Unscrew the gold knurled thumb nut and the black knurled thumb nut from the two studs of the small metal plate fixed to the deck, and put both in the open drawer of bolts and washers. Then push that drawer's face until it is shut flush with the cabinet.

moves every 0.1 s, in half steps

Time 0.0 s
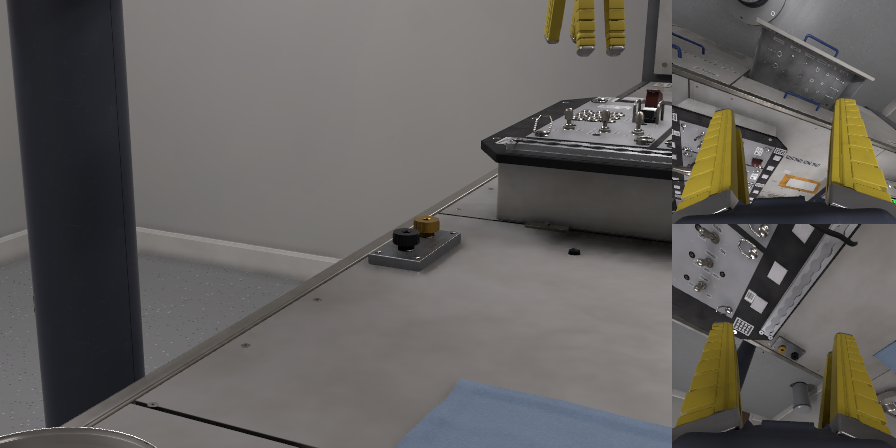C516 R567526516500600500502500400110e501472460 L533513632500600500498500600110e512462715

L500500500500500500460
R499498494 L501500496500500500460
R494498485500502500500 L500500490500500500460
R488496470500504500500 L497500479500498500500
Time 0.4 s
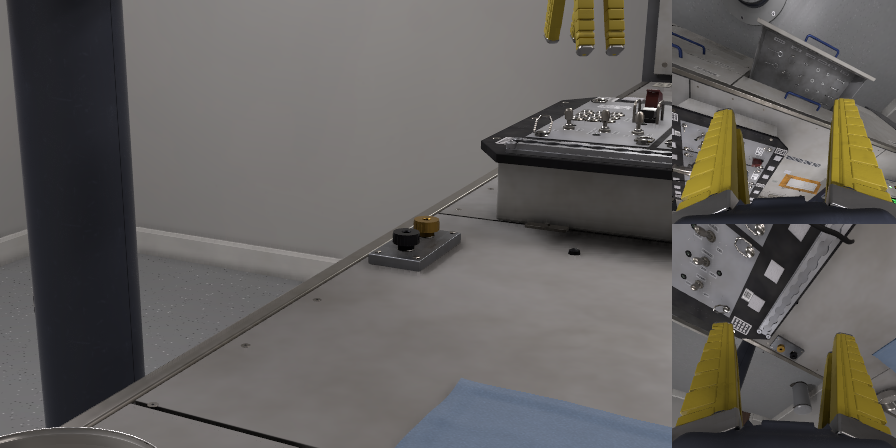C516 R566526514500600500501500400110e500472459 L533513631500600500498500600105e513462715

R483496453500506500500 L497500469500498500460
R479494436500508500500 L497502455500498500460
R477492426500508500500 L495504443500496500460
R474490421500510500500 L494504434
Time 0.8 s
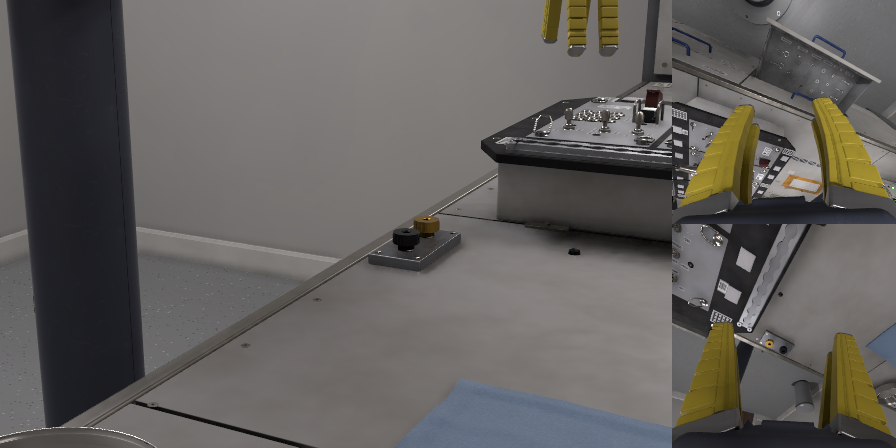C516 R562525501500600500496500400110e493471451 L532513621500600500495500600071e518463707

R471490423500510500500 L495506428500496500500
R471492425500510500500 L495508426500494500500
R473492423500510502500e452498458 L493512424500494500500e538520427
R473492423500510502500 L493514424498496500500e536524427
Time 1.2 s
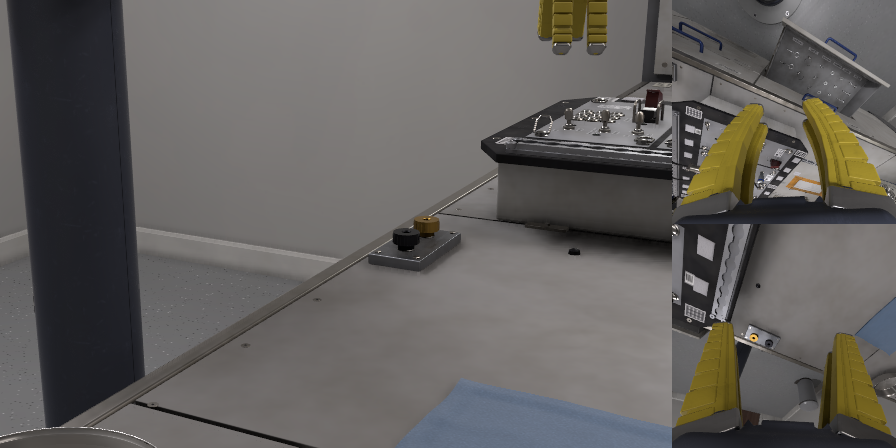C516 R556523485500600500488500401110e483469441 L531515605500600501492499600048e527465693

R471492423500510500500 L495516424498496500500e532522426
R474490421500510500500 L497516425500494500500e527518427
R474492421500510500500 L495518426500494500500e525518427
R476494421500510500500 L495518426500496500500e521520426
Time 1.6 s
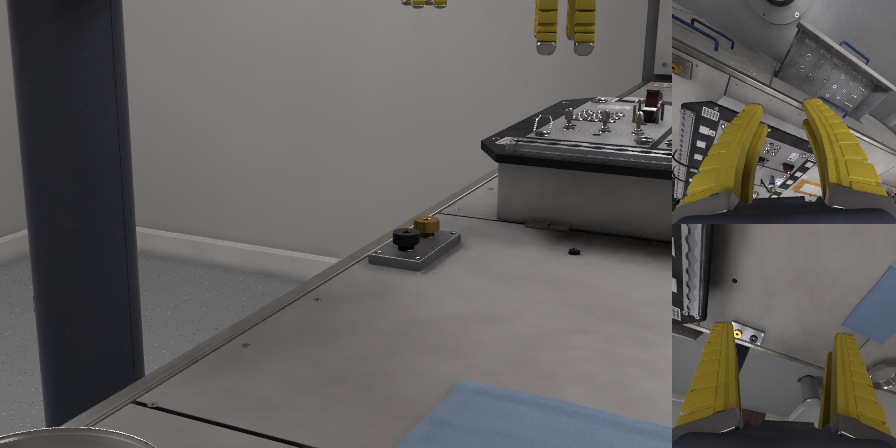C516 R550521469500600500481500402110e473468433 L530519590500600501488499599048e533469677

R473494423500510500500 L495518426498496500500
R473494423500508500500 L495520426498494500500
R475494423498510502500 L497524429
R476494421498510502500 L496524431500494498500
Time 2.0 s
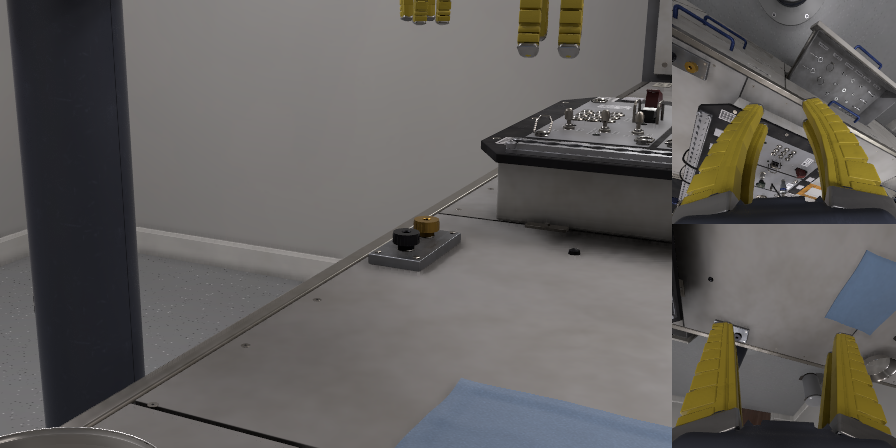C516 R545520453500600500474500403110e464467427 L530523575500600500485500599048e536473662

R475494423500510500500 L495524430500494498500
R477494428500508500500 L494524432498494500500e502526434
R478494432500508500500 L496524433498496500500e500528435
R484494447498506500500 L498526433498496500500e498524435
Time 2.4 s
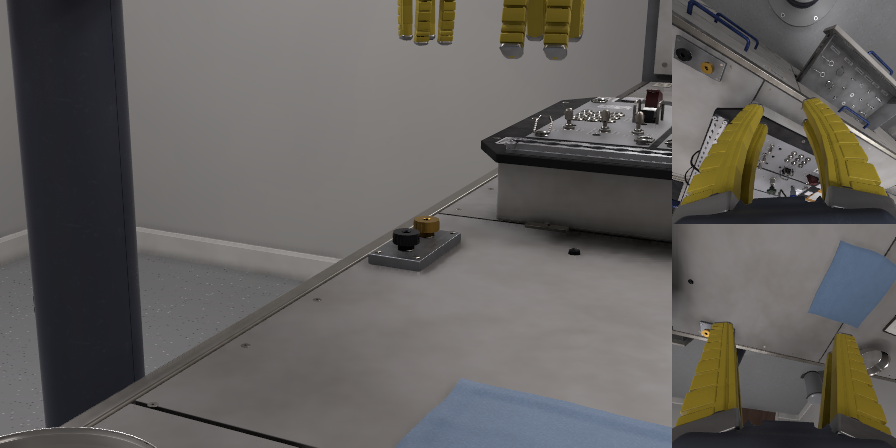C516 R540519438500600500469500405110e456466424 L529528561500600500481499598048e537477648

R488496462498506500500 L496524433498496498500e496520435
R493498481 L496526433498494498500
L500530435
L500534433500496500500
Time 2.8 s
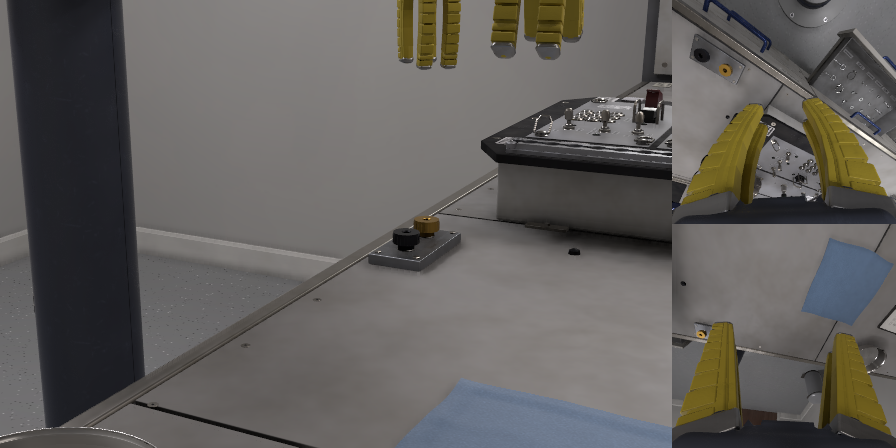C516 R539518434500600500467500406110e454465422 L528534547500600500477500597048e536481634

L500538435500496500500
L498540435498496500500e483530439
L496542437498496500500e483528441
L494546436498496500500e483514441
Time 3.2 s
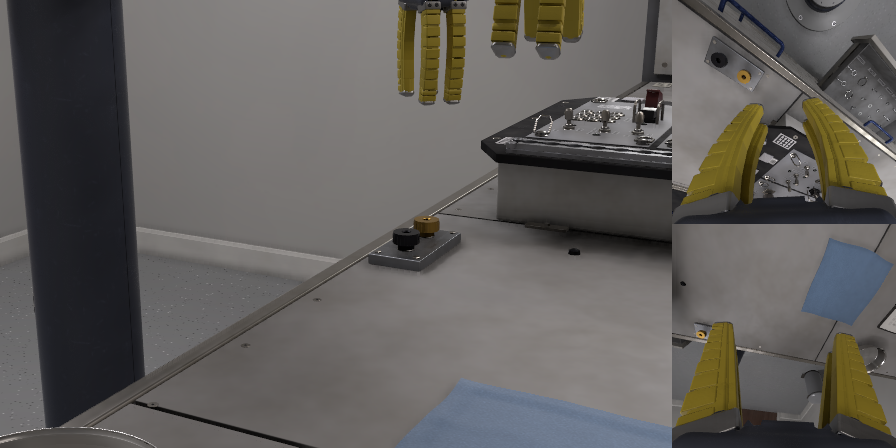C516 R539518434500600499467499406110e454465422 L528542533499600500474499597048e533486621

L497548439498496498500
L499548441498496498500
L500550445498496500500
L500546447498496500500
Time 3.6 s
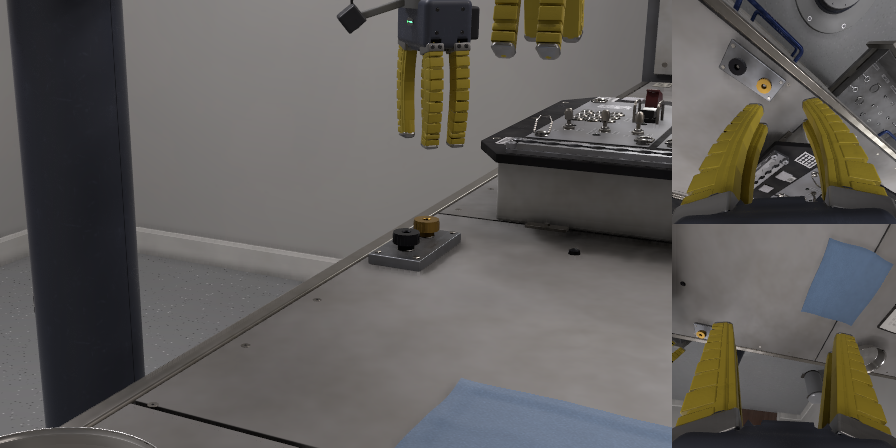C516 R539518434500600499467499406110e454465422 L527553521500600500472500596048e529489609

L499542451500496498500
L498538457500496498500
L497532465e483508465
L500524476498498500500e489500478
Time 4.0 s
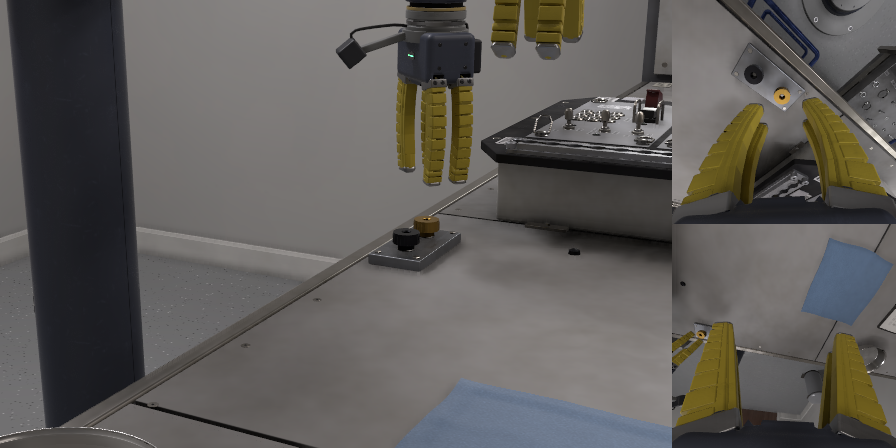C516 R539518434500600499467499406110e454465422 L527560513500600501469499595048e524493599

L500516484
L500508490
L499502496
hold
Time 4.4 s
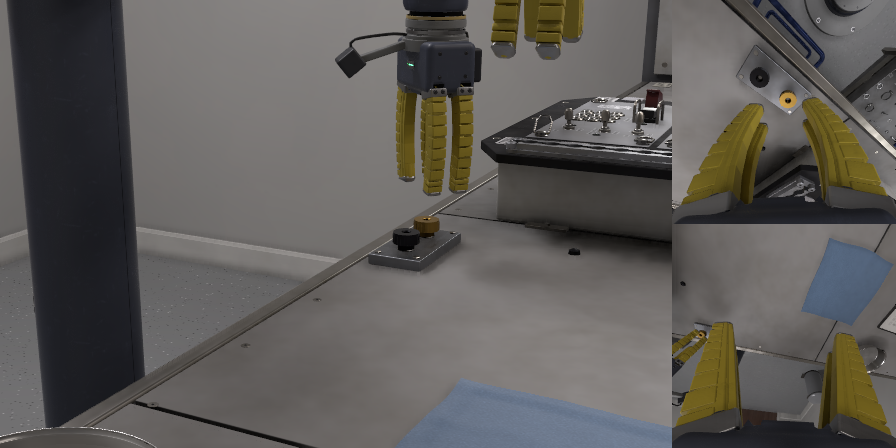C516 R539518434500600499467499406110e454465422 L527562511500600500469500595048e522493596

hold
L500500500500500500490
L500502500
L500506502500498500500
L499510504
